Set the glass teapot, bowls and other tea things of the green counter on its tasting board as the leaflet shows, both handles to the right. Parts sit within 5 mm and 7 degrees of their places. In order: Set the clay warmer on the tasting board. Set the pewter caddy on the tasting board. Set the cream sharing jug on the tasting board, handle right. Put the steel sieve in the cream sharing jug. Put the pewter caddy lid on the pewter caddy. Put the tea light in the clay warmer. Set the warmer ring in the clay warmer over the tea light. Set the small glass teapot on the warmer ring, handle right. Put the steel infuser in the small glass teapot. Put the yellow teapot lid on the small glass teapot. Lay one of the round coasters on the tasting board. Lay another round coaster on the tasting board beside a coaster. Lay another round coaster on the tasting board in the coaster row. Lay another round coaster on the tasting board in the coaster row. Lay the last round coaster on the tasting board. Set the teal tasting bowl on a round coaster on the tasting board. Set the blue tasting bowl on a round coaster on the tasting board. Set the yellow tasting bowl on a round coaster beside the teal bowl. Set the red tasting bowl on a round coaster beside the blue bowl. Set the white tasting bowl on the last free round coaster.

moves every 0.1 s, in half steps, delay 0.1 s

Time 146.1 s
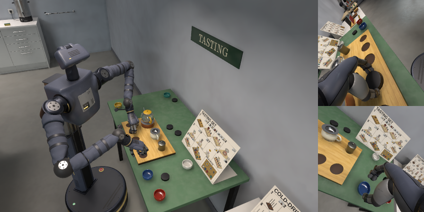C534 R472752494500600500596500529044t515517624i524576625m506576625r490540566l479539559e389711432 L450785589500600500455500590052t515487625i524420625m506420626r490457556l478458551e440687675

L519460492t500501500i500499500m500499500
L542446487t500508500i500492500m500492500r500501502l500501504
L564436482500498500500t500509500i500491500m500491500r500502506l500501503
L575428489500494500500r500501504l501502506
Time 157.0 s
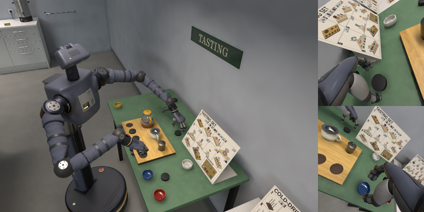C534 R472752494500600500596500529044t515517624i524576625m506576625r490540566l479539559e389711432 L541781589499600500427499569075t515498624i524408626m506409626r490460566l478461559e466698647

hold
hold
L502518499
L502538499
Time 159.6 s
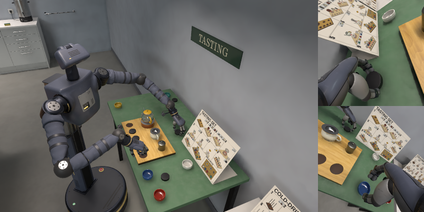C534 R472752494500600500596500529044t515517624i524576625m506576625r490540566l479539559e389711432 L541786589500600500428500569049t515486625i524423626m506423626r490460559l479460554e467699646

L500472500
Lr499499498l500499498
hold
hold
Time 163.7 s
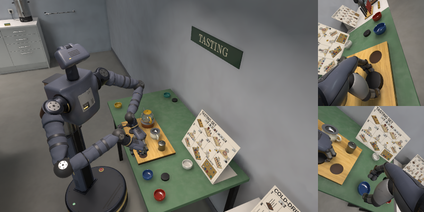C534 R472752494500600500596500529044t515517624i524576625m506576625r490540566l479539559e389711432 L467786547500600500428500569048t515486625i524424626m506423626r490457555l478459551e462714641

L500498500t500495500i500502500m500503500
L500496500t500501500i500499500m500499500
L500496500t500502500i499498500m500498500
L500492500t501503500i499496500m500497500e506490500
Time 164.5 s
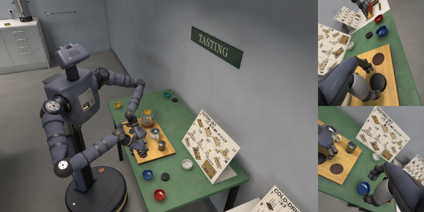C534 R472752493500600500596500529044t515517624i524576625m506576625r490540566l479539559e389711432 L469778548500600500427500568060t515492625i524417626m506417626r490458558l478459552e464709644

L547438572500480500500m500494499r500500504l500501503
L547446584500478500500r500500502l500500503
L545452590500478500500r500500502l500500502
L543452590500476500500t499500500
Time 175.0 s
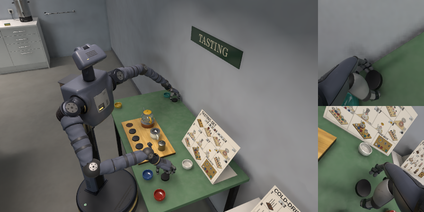C534 R513782483500600500599500513075t515502624i524591625m506591625r490540566l479539559e418723442 L541791711500600500410500456054t515489625i524419626m506422625r490460566l479461560e468692669

Lt500496500i500505500m500502500
Lt500501500i500501500
Lt501494499i500503499m500505499r500500499l500500499
L500496500t501486498i499507499m500508498r500500497l500500497
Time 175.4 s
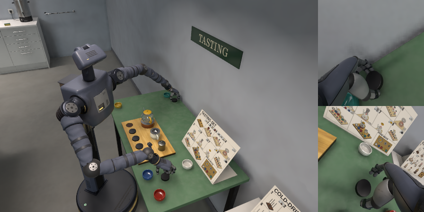C534 R513782483500600500599500513075t515502624i524591625m506591625r490540566l479539559e418723442 L541791711500600500410500456051t515489625i524423626m506423625r490460566l478460559e468692669

L500484500t502481497i499509498m500509497l501500497
L500468500t501482498r500500497
L500460500t501480497i499511498m500511497r500500497l501499498
L500460500m500511498l501500498
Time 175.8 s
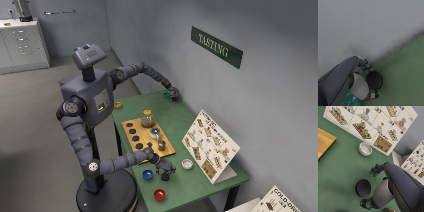C534 R513782483500600500599500513075t515502624i524591625m506591625r490540566l479539559e418723442 L542784711500600500410500456049t515487624i524424625m506424625r490460561l479460556e467686671

L499474498r500500497l500500498
L499490498l500500498
Lr500499497l500500498
hold
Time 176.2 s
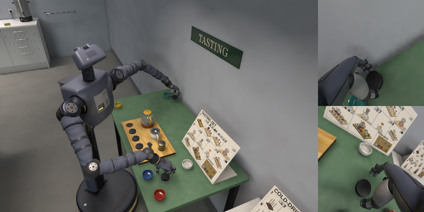C534 R513782483500600500599500513075t515502624i524591625m506591625r490540566l479539559e418723442 L541782711500600500410500456048t515487624i524424625m506424625r490460559l479460553e465683672

L497496499l500499498
L490474497
L480454498r499499499
L452450494
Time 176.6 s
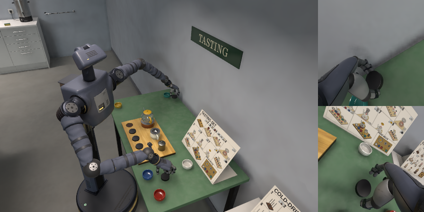C534 R513782484500600500599500513075t515502624i524591625m506591625r490540566l479539559e418723442 L539777711500600500410500456048t515487624i524424625m506424625r490459557l478459552e462678674

L428462488
L437478489r500499499l500499499
L461494488
Re499500498 L474502489e513468490
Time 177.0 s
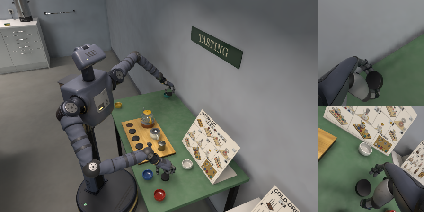C534 R512782483500600500599500513075t515502624i524591625m506591625r490540566l479539559e418723442 L527772709500600500410500456048t515487624i524424625m506424625r490458556l478458551e455667677

L477502492e525468483
L475504491e524474486
L475502491
L473500492
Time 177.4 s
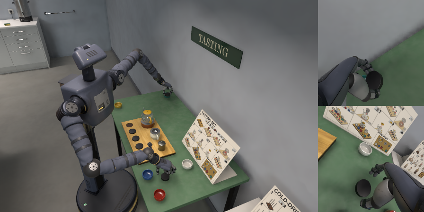C534 R513782483500600500599500513075t515502624i524591625m506591625r490540566l479539559e418723442 L522773708500600500410500456048t515487624i524424625m506424625r490458556l478458551e460661674

L473500492
L450504484
L418506473500502500500
L401504465
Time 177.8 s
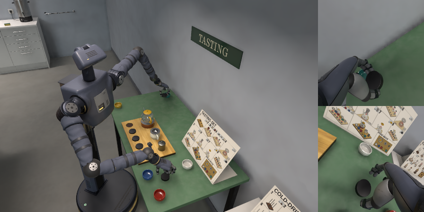C534 R513782484500600500599500513075t515502624i524591625m506591625r490540566l479539559e418723442 L511773704500600500410500457048t515487624i524424625m506424625r490458556l478458551e462655672

L398506457500502500500
L403506453498504501500
L408508449498504501500
L412508443498504501500
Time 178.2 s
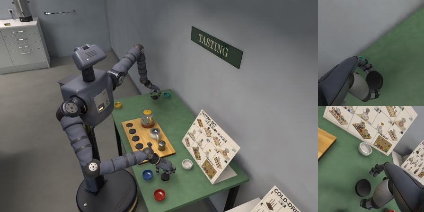C534 R513782483500600500599500513075t515502624i524591625m506591625r490540566l479539559e418723442 L490775694501600500409500459048t515487624i524424625m506424625r490458556l478458551e462650670

L412508439501506502500
L418506432501508502500
L420508427498508501500
L427508422498510501500
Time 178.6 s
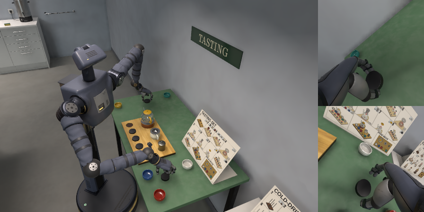C534 R513782483500600500599500513075t515502624i524591625m506591625r490540566l479539559e418723442 L472776680500600500407500463048t515487624i524424625m506424625r490458556l478458551e463652670

L432508418498510501500
L437508415498512501500t500480497i499510499r500499500
L444508411500514500500
L449506406500516500500
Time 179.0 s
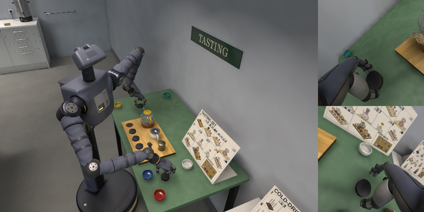C534 R513782483500600500599500513075t515502624i524591625m506591625r490540566l479539559e418723442 L458778662500600500404500472048t515487624i524424626m506424625r490457556l478458551e463659672

L452506405498516501500
L458508403498516501500
L463508399500518500500
L469508398500520500500
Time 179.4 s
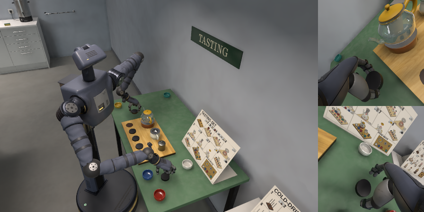C534 R513782483500600500599500513075t515502624i524591625m506591625r490540566l479539559e418723442 L448779641500600500401500484048t514487624i524424626m506424626r490457556l478458551e460672675

L474508398498522501500
L477508397497522499500
L482508397499522498500
L487512415500518500500
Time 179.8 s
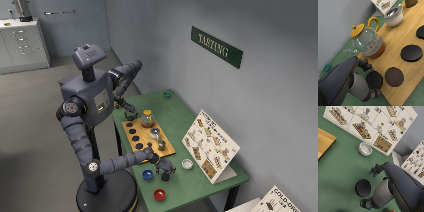C534 R513782483500600500599500513075t515502624i524591625m506591625r490540566l479539559e418723442 L443781618500600500400500500048t514487624i524424626m506424625r490457556l478458551e455691675

L493514440500514500500
L495510467
hold
L500502500498502501500
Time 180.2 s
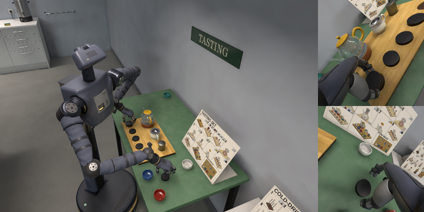C534 R513782483500600500599500513075t515502624i524591625m506591625r490540566l479539559e418723442 L442783610500600500400500506048t514487624i524424626m506424625r490457556l478458551e453699674

hold
L500500500500500500500
hold
hold
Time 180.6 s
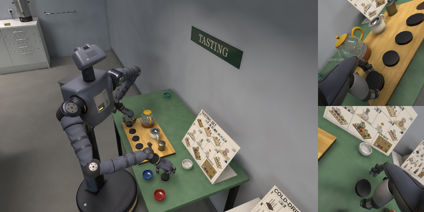C534 R513782483500600500599500513075t515502624i524591625m506591625r490540566l479539559e418723442 L442783610500600500400500507048t514487624i524424626m506424625r490457556l478458551e453699674

hold
hold
hold
L499498503t502480497m500511497
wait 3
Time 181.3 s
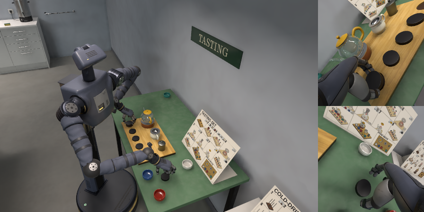C534 R513782483500600500599500513075t515502624i524591625m506591625r490540566l479539559e418723442 L442783610500600500400500507048t515487624i524424626m506424625r490457556l478458551e453699674

L500506500
L503510501
L502510499
L500508500
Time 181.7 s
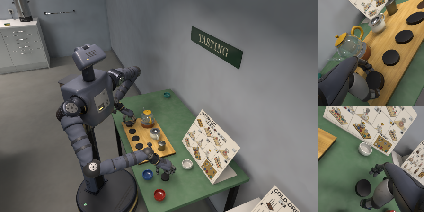C534 R513782483500600500599500513075t515502624i524591625m506591625r490540566l479539559e418723442 L442784610500600500400500507048t515487624i524424626m506424625r490457556l478458551e453699674

L500508500
L500508500
hold
hold
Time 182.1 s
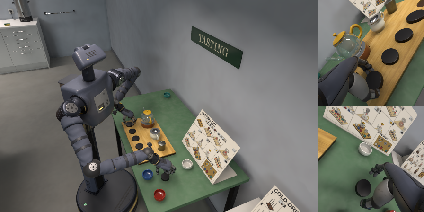C534 R513782483500600500599500513075t515502624i524591625m506591625r490540566l479539559e418723442 L442786610500600500400500507048t515487624i524424626m506424625r490457556l478458551e453700674

hold
L500498500t501490499i499505499m500506498
L500496500t501500500i500501500m500501500
L500496500t500501500i500498500m500498500
L500492500t500502500i500497500m500497500
L500480500t499503500i500496500m500496500
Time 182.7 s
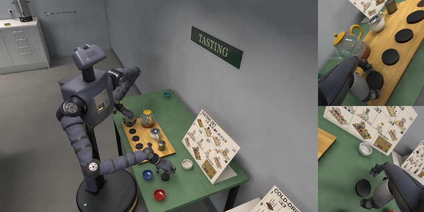C534 R513782483500600500599500513075t515502624i524591625m506591625r490540566l479539559e418723442 L442785610500600500400500507052t516490624i524423626m506423626r490457556l478458551e453700674

L498472501t499507500i500491500m500491500r500501502l500501501
L497480499t500505500i500490500m500490500r500500504l501503503
L500492500t500502500r500501503l500501504
Lr500502506l500501503
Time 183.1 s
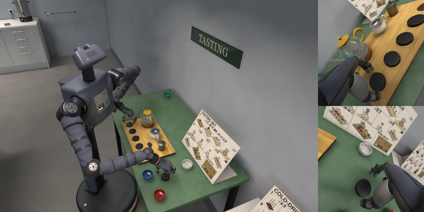C534 R513782483500600500599500513075t515502624i524591625m506591625r490540566l479539559e418723442 L442781610500600500400500507068t515495625i524413626m506413626r490458559l478460553e454697674

L500500500r500502505l501501506
R500504500 L499500503t500504500i500496500m500495500r500501505
R500518500 L497496525500496500500t500509500i500491500m500490500r500500502
R502534499 L498494553500492500500r500500502
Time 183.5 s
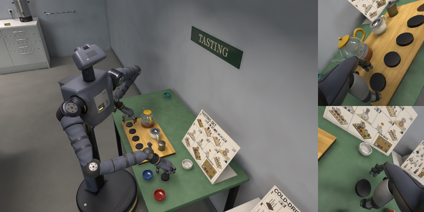C534 R513783483500600500599500513075t515502624i524591625m506591625r490540566l479539559e418724442 L442781611500600500400500507073t515497625i524409626m506409626r490460565l479461559e454695675

R502540499e502508510 L498492581500488500500
R500534500t500505500i500496500m500496500 L499492598500486500500
R500520500t500512500i500488500m500488500 L503494607500484500500
Rt500512500m500488500 L505494608500484500500
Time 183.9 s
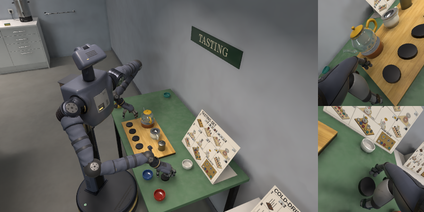C534 R513790483500600500599500513070t515505624i524589626m506589625r490540566l479539559e419726444 L442779629500600500400500497087t515504624i524403626m506402625r490460566l479461559e458680676

Rt500511500i500489500m500488500 L511492606500484500500
Rt500501500i500499500m500499500 L515492604500482500500
Rt500507499i500498499m500498499r500500499l500500499 L521492604502482499500
Rt501515498i499495499m500495499r500500497l501500497 L527492603503482501500
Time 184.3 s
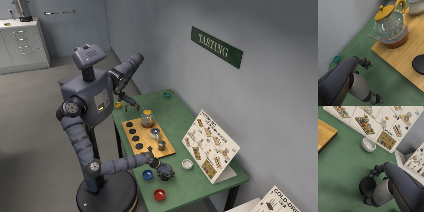C534 R513791483500600500599500513052t515513625i524579626m506580625r490540566l479539559e419726444 L445778652500600499401500485087t515504624i524403626m506402625r490460566l479461559e462667674

Rt501518497i499492499m500492498 L533492601501480502500
Rr500500497l501501497 L538494599500480500500
Rt501518497i499489499m500489498r500500497l501500498 L544494597502482499500e503464492
R500496500r500500497l500500498 L549492594502482499500e500468494
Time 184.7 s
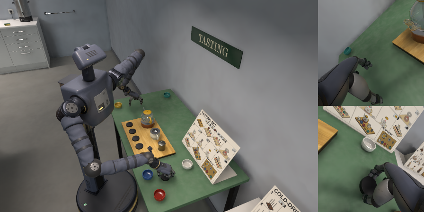C534 R513791483500600500599500513049t516516624i524579625m506580625r490540562l479540556e419726444 L452777674500600499404500471087t515504624i524403626m506402625r490460566l479461559e464659671

R500484500r500500497l500500498 L555492592502480499500e500472494
R500470500r500500497l500500498 L560492588500480500500
R500460500 L566492583500482500500
R500458500r500501498l500501498 L571490579502482499500
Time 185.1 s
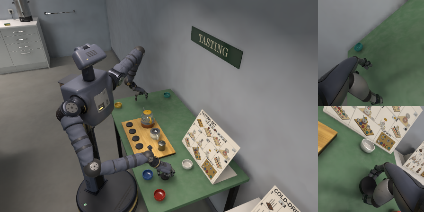C534 R513785483500600500599500512049t516515624i524578625m506579625r491540558l479539553e419724443 L467775696500600499410500456087t515504624i524403626m506402625r490460566l479461559e464654670

R500474500 L573492574502482499500
L578492570502482499500
Rr499501499l500501499 L585492565502482499500
L588492561501482502500
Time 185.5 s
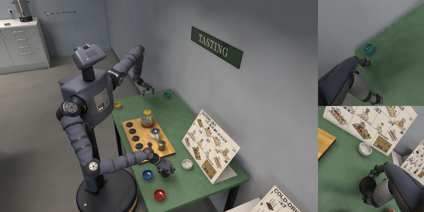C534 R513782483500600500599500512049t516515624i524578625m506579625r491541557l479541552e419723442 L482773710500600499416500446087t515504624i524403626m506402625r490460566l479461559e464653670

L590492556501482502500
Rt500519497r500502499l500501500 L591492554502482499500
L593492548502484499500
L591494543502486499500
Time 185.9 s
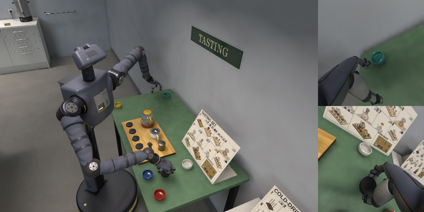C534 R513782483500600500599500513049t515515624i524578625m506579625r490543556l478542551e419723442 L504772723500600500425499434087t515504624i524403626m506402625r490460566l479461559e463657672

L567498531502490499500
L539500521502492499500e483530516
Re500500500 L526502515e474530515
L524504512499496498500e484532513
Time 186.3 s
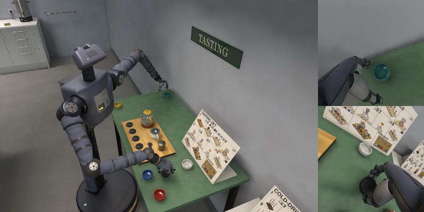C534 R513782483500600500599500513049t515515624i524578625m506579625r490543556l478542551e419723442 L514772727500600500429500429087t515504624i524403626m506402625r490460566l479461559e459664675

L526506511500496500500e496530506
L526508511500496500500e502528504
L525520509e507534497
L521536509502498499500e517548495
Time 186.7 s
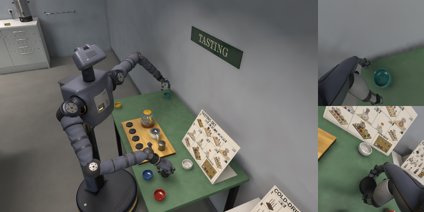C534 R513782483500600500599500512049t515515624i524578625m506579625r490543556l478542551e419723442 L520773729500600499431500427087t515504624i524403626m506402625r490460566l479461559e459671676

L513532505
L504514505500498500500
hold
hold
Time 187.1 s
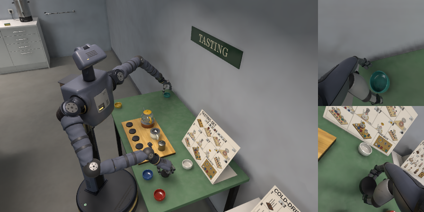C534 R513782483500600500599500513049t515515624i524578625m506579625r490543556l478542551e419723442 L523778730500600499432500427087t515504624i524403626m506402625r490460566l479461559e461677675

hold
hold
R494474507 L500500500
R485452517
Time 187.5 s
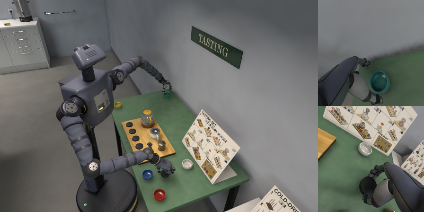C534 R513782484500600500599500512049t515515624i524578625m506579625r490543556l478542551e419722441 L523778730500600500432500427087t515504624i524403626m506402625r490460566l479461559e461677675

R467450535t502519497
R449464555
R438484571e486514503
R432500577500502500500e487522512
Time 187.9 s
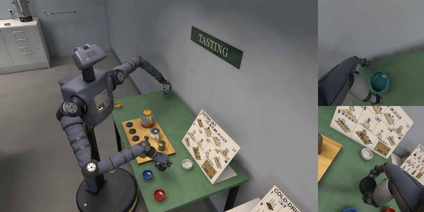C534 R505772493500600500599500512049t515515624i524578625m506579625r490543556l478542551e416723440 L522778730500600500432500427087t515504624i524403626m506402625r490460566l479461559e461677675

R429508581
R429508581
R430508578501500502500
R430510578
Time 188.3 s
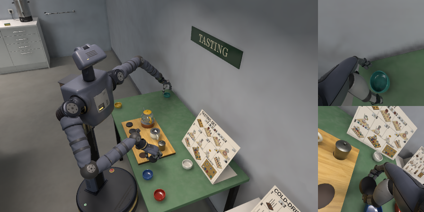C534 R490774510501600500599499511049t516515624i524578625m506579625r490543556l478542551e413731445 L522778730500600500432500427087t515504624i524403626m506402625r490460566l479461559e461677675

R435516574e493534535
R443524567e493532535
R462536544e488526529
R479542522e486520519
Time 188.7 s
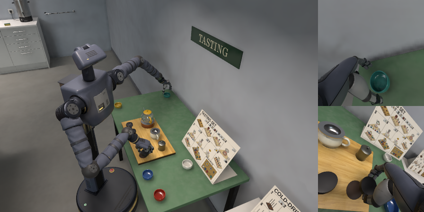C534 R477778525500600501599500511049t516515624i524578625m506579625r490543556l478542551e411738453 L522778730500600500432500427087t515504624i524403626m506402625r490460566l479461559e461677675

R492528507e492510507
R498510501e499502503
hold
R499500498500502500500
